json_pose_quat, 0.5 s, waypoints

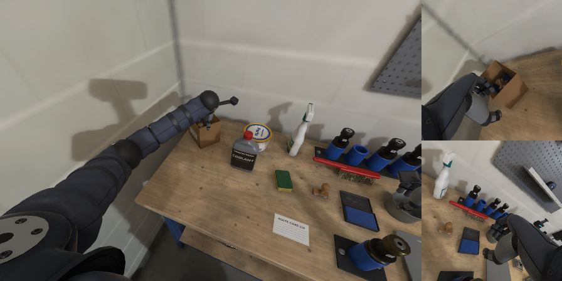R 524 -373 262, 16 -5 -99, 94 -31 17, 35, tips 15 22 124, 21 72 125, 4 72 125, -13 73 122, -27 74 109. L 691 280 206, 6 4 -100, -81 -58 -8, 46, tips 15 -16 124, 21 -77 125, 4 -77 126, -12 -78 122, -27 -79 109. Camera 126 31 693, 66 27 -70, 37 -93 0
{"right": {"position": [0.524, -0.373, 0.262], "rotation": [0.068, 0.807, 0.585, 0.050], "gripper": 0.035, "thumb": [0.015, 0.022, 0.124], "index": [0.021, 0.072, 0.125], "middle": [0.004, 0.072, 0.125], "ring": [-0.013, 0.073, 0.122], "little": [-0.027, 0.074, 0.109]}, "left": {"position": [0.691, 0.280, 0.206], "rotation": [0.032, -0.890, 0.454, -0.019], "gripper": 0.046, "thumb": [0.015, -0.016, 0.124], "index": [0.021, -0.077, 0.125], "middle": [0.004, -0.077, 0.126], "ring": [-0.012, -0.078, 0.122], "little": [-0.027, -0.079, 0.109]}}

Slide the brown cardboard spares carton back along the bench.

{"right": {"position": [0.524, -0.374, 0.262], "rotation": [0.068, 0.807, 0.585, 0.051], "index": [0.022, 0.072, 0.126], "ring": [-0.012, 0.072, 0.122], "little": [-0.027, 0.075, 0.109]}, "left": {"position": [0.616, 0.273, 0.228], "rotation": [0.029, -0.890, 0.455, -0.016], "gripper": 0.047, "middle": [0.004, -0.077, 0.125], "ring": [-0.012, -0.079, 0.122]}}
